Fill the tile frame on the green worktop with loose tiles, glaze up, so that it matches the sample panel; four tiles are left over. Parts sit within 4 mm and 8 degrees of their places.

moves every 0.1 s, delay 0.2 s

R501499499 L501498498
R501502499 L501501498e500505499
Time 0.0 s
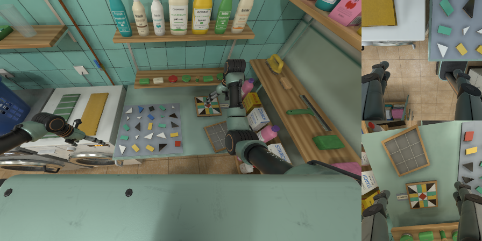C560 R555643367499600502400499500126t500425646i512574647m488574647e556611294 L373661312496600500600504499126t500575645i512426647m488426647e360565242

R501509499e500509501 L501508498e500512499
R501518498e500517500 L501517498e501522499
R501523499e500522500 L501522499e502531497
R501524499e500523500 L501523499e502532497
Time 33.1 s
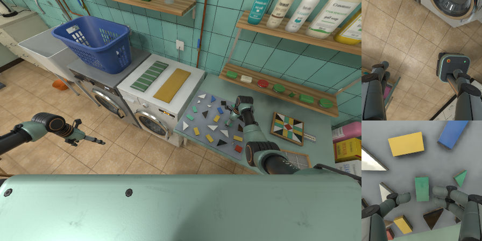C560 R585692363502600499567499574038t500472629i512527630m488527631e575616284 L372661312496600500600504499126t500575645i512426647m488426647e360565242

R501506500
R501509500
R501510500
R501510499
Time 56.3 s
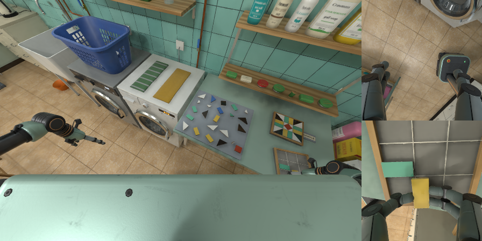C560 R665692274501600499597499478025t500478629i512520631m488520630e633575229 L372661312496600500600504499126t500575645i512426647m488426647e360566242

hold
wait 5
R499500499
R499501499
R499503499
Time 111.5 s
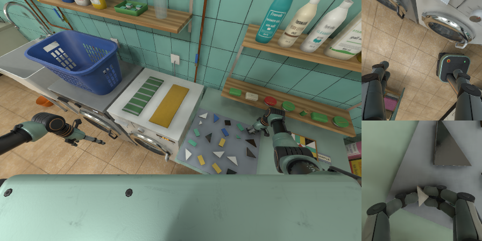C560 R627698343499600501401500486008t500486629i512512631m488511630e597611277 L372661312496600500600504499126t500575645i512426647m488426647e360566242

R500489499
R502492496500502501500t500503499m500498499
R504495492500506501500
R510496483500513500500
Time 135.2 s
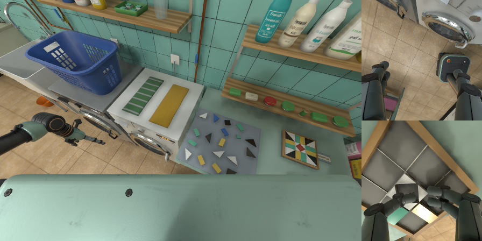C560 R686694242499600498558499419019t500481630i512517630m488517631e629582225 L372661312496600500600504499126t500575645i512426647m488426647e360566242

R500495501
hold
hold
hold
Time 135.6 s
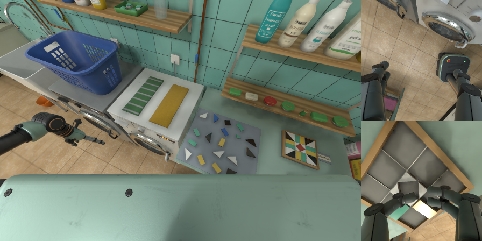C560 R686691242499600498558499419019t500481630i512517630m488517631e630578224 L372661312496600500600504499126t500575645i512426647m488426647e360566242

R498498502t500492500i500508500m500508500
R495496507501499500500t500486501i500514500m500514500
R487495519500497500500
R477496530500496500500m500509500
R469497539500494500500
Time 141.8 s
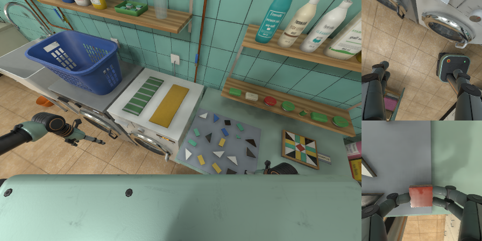C560 R606693273500600498592499460037t500472629i512526631m488526631e623585212 L372661312496600500600504499126t500575645i512426647m488426647e360566242

R539499512500487500500
R540498508500487500500
R541497505500486500500
R541498504500486500500
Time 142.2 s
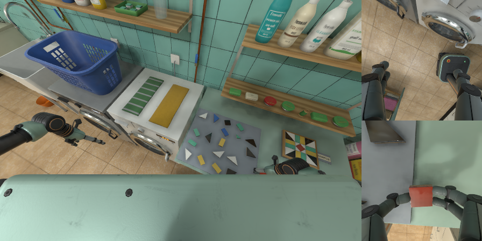C560 R620693278500600498597500476037t500472629i512526631m488526631e629578221 L372661312496600500600504499126t500575645i512426647m488426647e360566242

R541498501500485499500
R542498498501485499500
R540499492501485500500
R539500489500485500500
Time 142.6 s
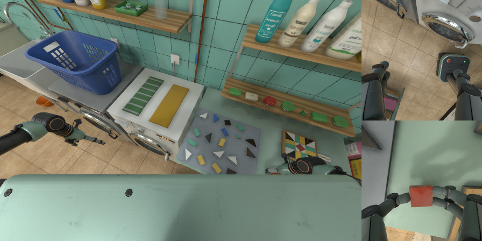C560 R637692280501600498600499497037t500472629i512526631m488526631e633573227 L372661312496600500600504499126t500575645i512426647m488426647e360566242

R538500485500484500500
R537500483500484500500
R536500479500484499500
R532500477500485499500
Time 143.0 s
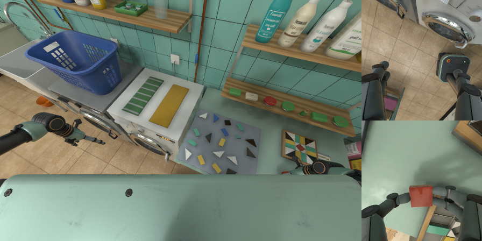C560 R652692276501600498598500518037t500472629i512526631m488526631e634570229 L372661312496600500600504499126t500575645i512426647m488426647e360566242

R531500473500486499500t500503500i500497498m500497498
R530500471500486500500
R529500469500486500500
R527500469500487500500
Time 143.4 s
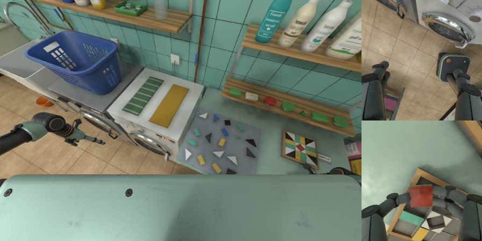C560 R666692266502600499593499538036t500472629i512526631m488525630e634571228 L372661312496600500600504499126t500575645i512426647m488426647e360566242

R523500470500488500500
R519499474500490499500
R514500480500493499500
R509500486499495500500
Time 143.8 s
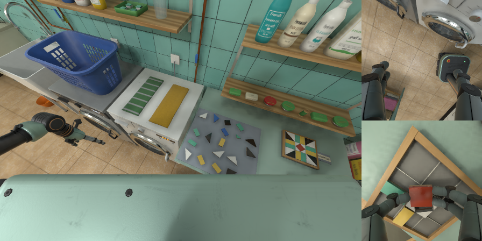C560 R676693254501600499585499553036t500472630i512525630m488525630e632574226 L372661312496600500600504499126t500575645i512426647m488426647e360566242

R504500493
hold
hold
hold
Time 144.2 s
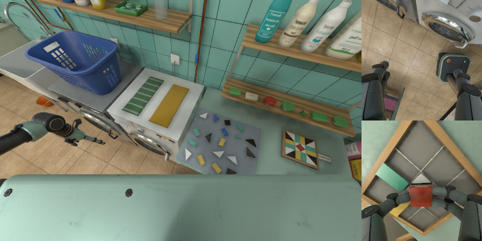C560 R679693249501600499581500558036t500472630i512525630m488525630e631577225 L372661312496600500600504499126t500575645i512426647m488426647e360566242

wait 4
R500500500
R500501500501499500500
R500502499
R501503498
R501503499m500498500
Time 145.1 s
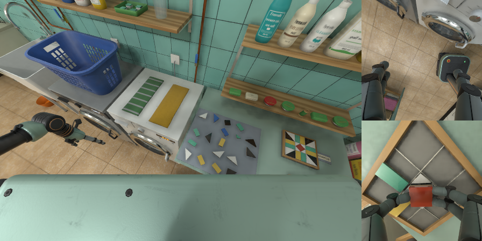C560 R679693249501600499581500559036t500472630i512525630m488525630e631577224 L372661312496600500600504499126t500575645i512426647m488426647e360566242

hold
hold
hold
Rt500502500i500499500m500499500
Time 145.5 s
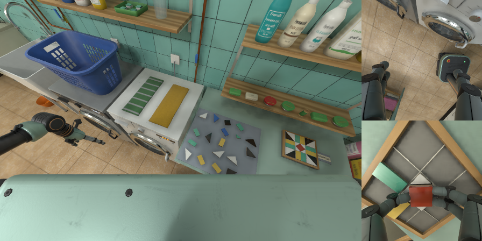C560 R679695249501600499581499559037t500472630i512525630m488525630e630580224 L372661312496600500600504499126t500575645i512426647m488426647e360566242

Rt500499500i500499500m500500499
R500500499t500498500i500501500m500502500
Rt500497500i500503500m500503500
Rt500496500i500505500m500504500
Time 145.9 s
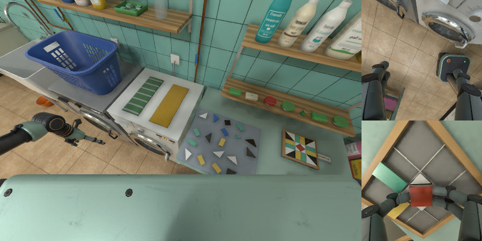C560 R679695249501600499581499559038t500471630i512526630m488526630e630580224 L372661312496600500600504499126t500575645i512426647m488426647e360566242

Rm500504500
Rt500497500
hold
hold
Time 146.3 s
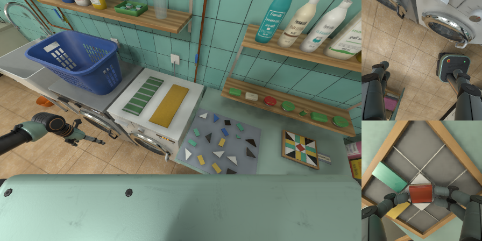C560 R679695249501600499581499559046t500467630i512530630m488530630e630580224 L372661312496600500600504499126t500575645i512426647m488426647e360566242

hold
R499498499
R499497499
R500495500t500501500
R500493500
R500490500i500501500
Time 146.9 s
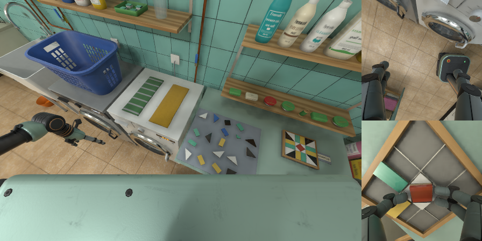C560 R679694249502600499581499559047t500466630i512531630m488531630e630579224 L372661312496600500600504499126t500575645i512426647m488426647e360566242

R500489500m500501500
R500491500
R500493500
hold
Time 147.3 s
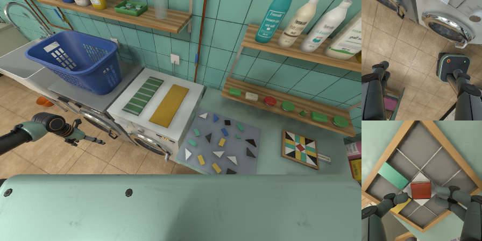C560 R679690249502600499581499559047t500467630i512531630m488531630e632574225 L372661312496600500600504499126t500575645i512426647m488426647e360566242

hold
R499499500
hold
hold
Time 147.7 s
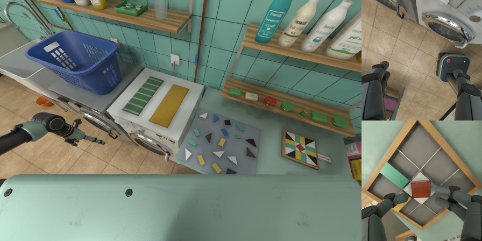C560 R679689249502600499581499559047t500467630i512531630m488532630e633571226 L372661312496600500600504499126t500575645i512426647m488426647e360566242

R496499501
R491499502
R485499504
R482500506
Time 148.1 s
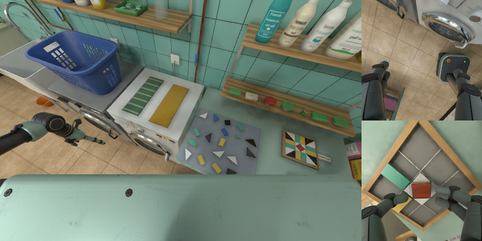C560 R678689250501600499581499559047t500467630i512531630m488532630e633571226 L372661312496600500600504499126t500575645i512426647m488426647e360566242

R480502506
R481503506
R485504504
R490505502
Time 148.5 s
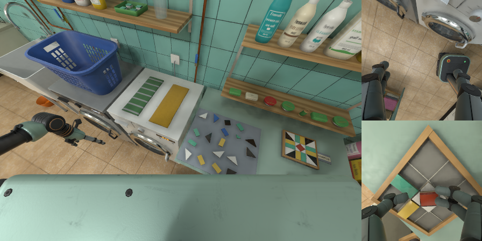C560 R671690252502600499581499559047t500467630i512531630m488532630e635565228 L372661312496600500600504499126t500575645i512426647m488426647e360566242

R495506501
R498507500
R500506500
R500504499
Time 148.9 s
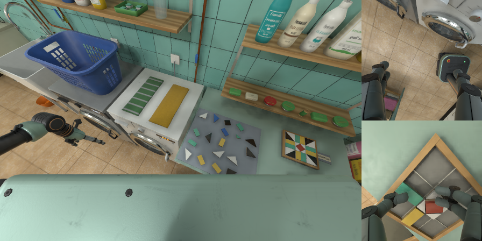C560 R668692253502600499581499559047t500467630i512531630m488532630e635566228 L372661312496600500600504499126t500575645i512426647m488426647e360566242

R500502499
hold
hold
hold
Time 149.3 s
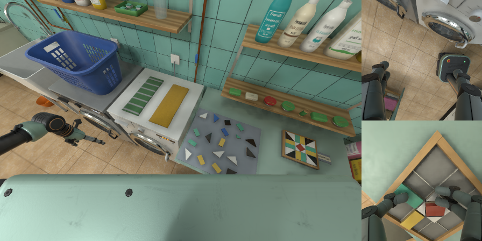C560 R668694253501600499581499559047t500467630i512531630m488532630e633570225 L372661312496600500600504499126t500575645i512426647m488426647e360566242

R500500499
R500501499
R501502498
hold
R501500498
R501499498
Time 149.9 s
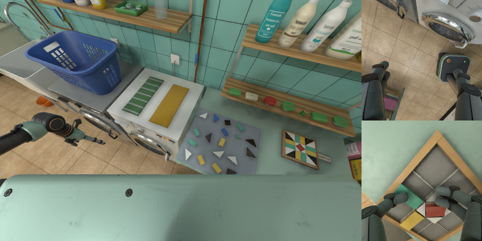C560 R668695253501600499581499559047t500467630i512531630m488532630e633571224 L372661312496600500600504499126t500575645i512426647m488426647e360566242

R501500498
hold
hold
R500498500t500503499i500496500m500496500
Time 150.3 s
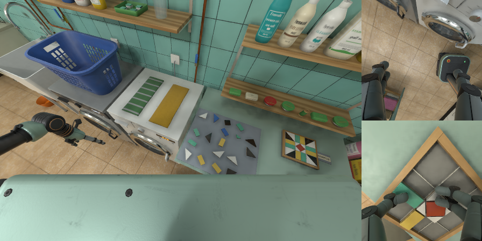C560 R668695252501600499581499559047t500467630i512531630m488532630e632571224 L372661312496600500600504499126t500575645i512426647m488426647e360566242

R500495502t500504499
R501491510500499500500t500504500
R501489520t500502500i500499500m500500501
R500490536500498500500t500504500i500498500m500499500
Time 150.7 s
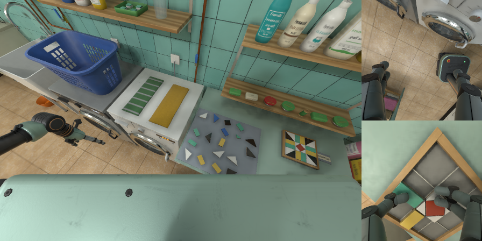C560 R668694253502600499581499559043t500469629i512529630m488529630e633570225 L372661312496600500600504499126t500575645i512426647m488426647e360566242

R499493548500497500500t500501500i500499500
R498495552500497500500t500502499i500498499m500497499
R496497552500497500500t500499500i500500501m500499500
R492497551500497500500
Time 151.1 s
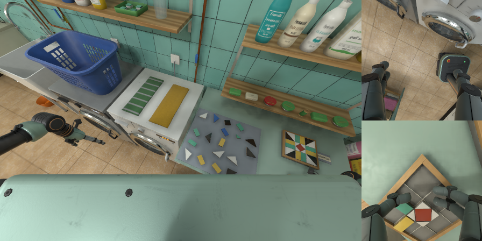C560 R668691266501600499579499561038t500473629i512527630m488528630e634570229 L372661312496600500600504499126t500575645i512426647m488426647e360566242

R488497552500497500500i500500501
R482498551500496499500
R477499548500496499500
R471499546501496500500
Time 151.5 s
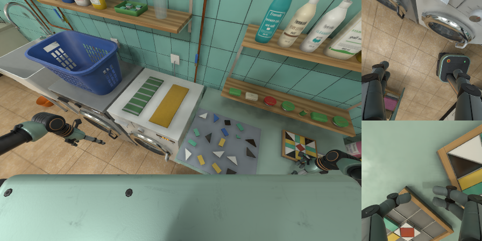C560 R665689287501600499576500564038t500472629i512527631m488527630e630583234 L372661312496600500600504499126t500575645i512426647m488426647e360566242

R469499542501497500500
R465499539500497500500
R462499537500497500500
R458500533500497500500
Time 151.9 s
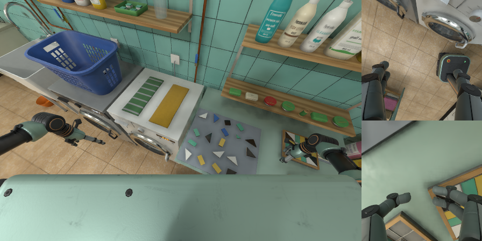C560 R654689306501600499573500568038t500472629i512527631m488527630e624595241 L372661312496600500600504499126t500575645i512426647m488426647e360566242

R455501529500497500500
R453502525500497500500
R454503523501497500500
R458505518501497500500
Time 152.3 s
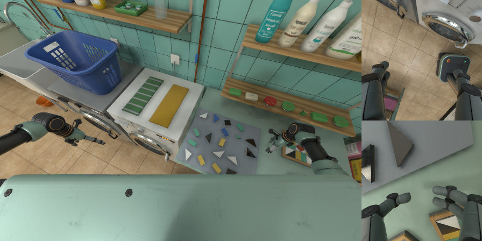C560 R637690320501600499570500571038t500472629i512527631m488527630e616605247 L372661312496600500600504499126t500575645i512426647m488426647e360566242

R464507513
R478507507500499500500
R491505503
R499503500
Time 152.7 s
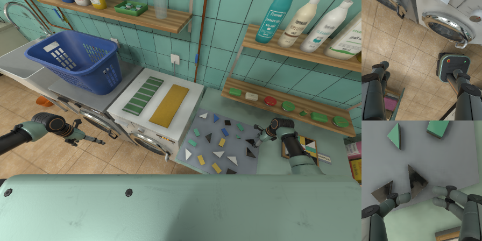C560 R620692328502600500567499574038t500472629i512527631m488527630e607613251 L372661312496600500600504499126t500575645i512426647m488426647e360566242

hold
hold
hold
hold
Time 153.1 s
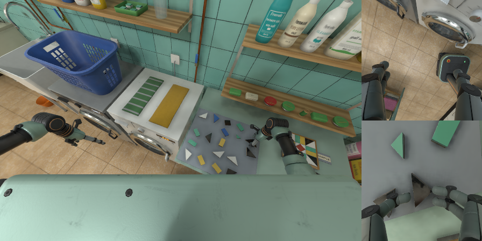C560 R618693329502600499567499574038t500472629i512527631m488527630e604615252 L372661312496600500600504499126t500575645i512426647m488426647e360566242

hold
hold
R501499498
hold
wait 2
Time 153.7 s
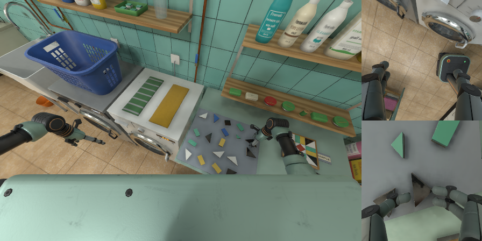C560 R618693329502600499567499574038t500472629i512527631m488527630e604614252 L372661312496600500600504499126t500575645i512426647m488426647e360566242

R500501499
R499503498
R499506498500499500500
R500508498
R500508499500499500500
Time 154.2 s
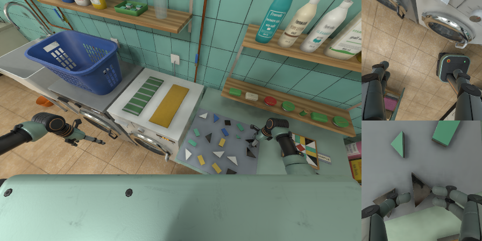C560 R618694329502600499567499574038t500472629i512527631m488527630e604615251 L372661312496600500600504499126t500575645i512426647m488426647e360566242

R500508499
R500506499
R500504499
hold
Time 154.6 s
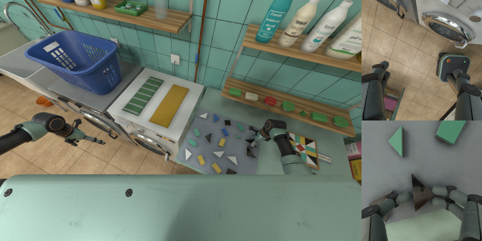C560 R618697328502600499566499575038t500472629i512527631m488527630e602616252 L372661312496600500600504499126t500575645i512426647m488426647e360566242

hold
Ri500501500
hold
Rt500504500i500496500m500496500
R500501499t500505500i500495500m500495500
hold
R500501499t500503500i500495500m500495500
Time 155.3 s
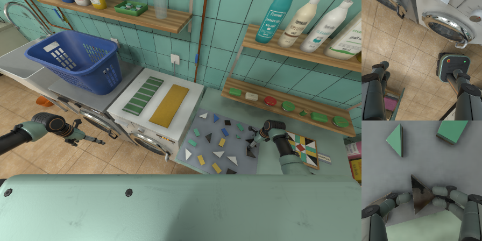C560 R618699328502600499566499575037t500472629i512527630m488526630e602616253 L372661312496600500600504499126t500575645i512426647m488426647e360566242

Rt500497500i500500501m500500501
Rt500499500i500499500m500499500
Rt500501499i500499499m500499499
hold
R500501499t500504499i500497499m500497499
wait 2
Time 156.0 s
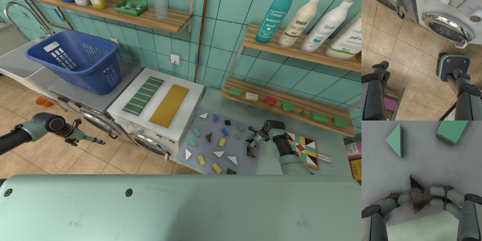C560 R618699328502600499566499575029t500475629i512522630m488522630e602616253 L372661312496600500600504499126t500575645i512426647m488426647e360566242

R500499499
R500497499
R500494499
R500491499
R500489499
R501488499
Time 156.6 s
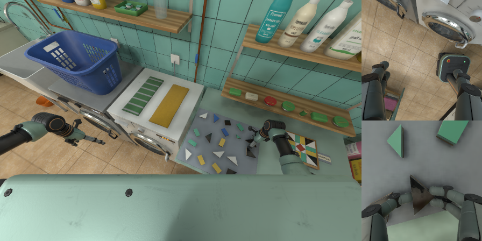C560 R617698328502600499566499575028t500476629i512521630m488522630e602616252 L372661312496600500600504499126t500575645i512426647m488426647e360566242

R502490498500497500500
R503494495500494500500
R507496489500487500500
R511496483500481500500
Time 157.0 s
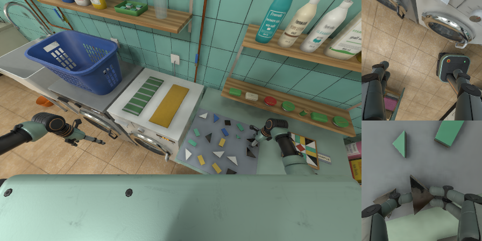C560 R618694328502600499565499576028t500476629i512521630m488522630e604615251 L372661312496600500600504499126t500575645i512426647m488426647e360566242

R514496479500475501500
R515497477500473501500
R517498477500471500500
R517499477500471500500
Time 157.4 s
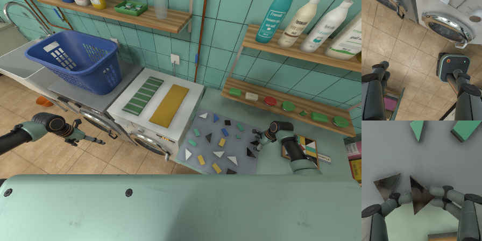C560 R621693322502600500545500590028t500476629i512521630m488522630e609611246 L372661312496600500600504499126t500575645i512426647m488426647e360566242

R516499478500471500500
R515499478500471500500
R516499477500471500500
R517499476500471500500
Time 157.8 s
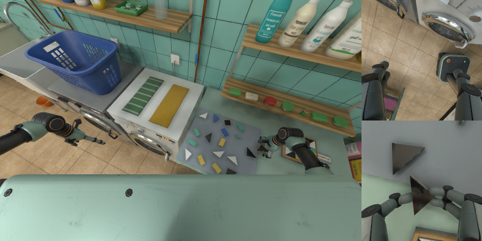C560 R627692312502600500505500600028t500476629i512521630m488522630e616605239 L372661312496600500600504499126t500575645i512426647m488426647e360566242

R517499475500471500500
R517498475500471500500
R516499476500471500500
R515499477500471500500
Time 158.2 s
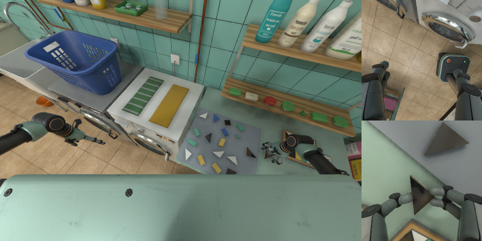C560 R635692300502600501460500592028t500476629i512521630m488522630e623594232 L372661312496600500600504499126t500575645i512426647m488426647e360566242

R515500477500471501500
R515500476500471501500
R516500476500471500500
R516499476500471500500
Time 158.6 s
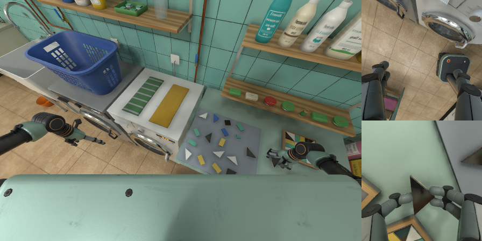C560 R640692292501600502430499572028t500476629i512521630m488522630e627588230 L372661312496600500600504499126t500575645i512426647m488426647e360566242

R515498477500471500500
R515498477500471500500
R515499477500471500500
R515499477500471500500
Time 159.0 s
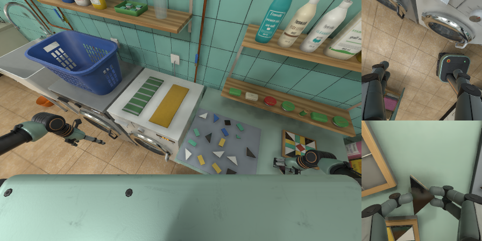C560 R648692282500600502407499538028t500476629i512521630m488522630e631580229 L372661312496600500600504499126t500575645i512426647m488426647e360566242

R515499476500471500500
R516499476500471500500
R517499476500471500500
R516499477500471500500
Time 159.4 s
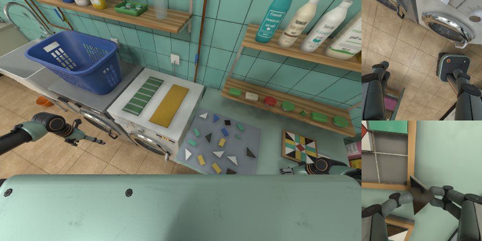C560 R655692272499600502400499498028t500476629i512521630m488522630e633573229 L372661312496600500600504499126t500575645i512426647m488426647e360566242

R515500478500473500500
R513501480500475500500
R509501485500481500500
R505500491500488499500
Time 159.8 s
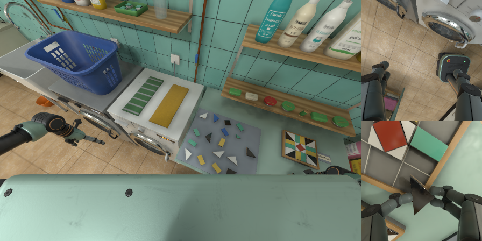C560 R662692264498600501409499459028t500476629i512521630m488522630e634569229 L372661312496600500600504499126t500575645i512426647m488426647e360566242

R502499495
R501499497500498500500
hold
hold
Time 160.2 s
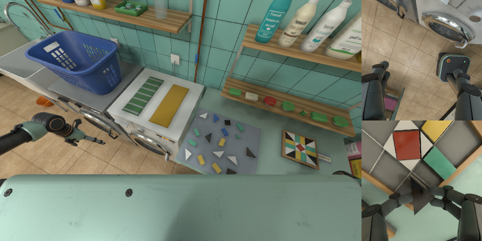C560 R666693259499600501418499442028t500476629i512521630m488522630e634569228 L372661312496600500600504499126t500575645i512426647m488426647e360566242

R500501500
R499502501
R499504501
R499505501
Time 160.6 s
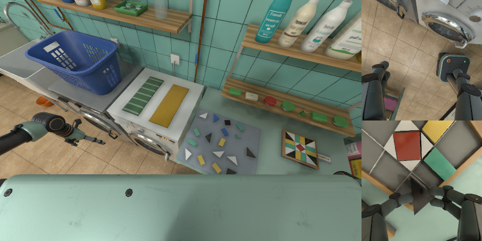C560 R666693259498600501419499442028t500476629i512521630m488522630e634569228 L372661312496600500600504499126t500575645i512426647m488426647e360566242

R499505501
R499504500
hold
hold
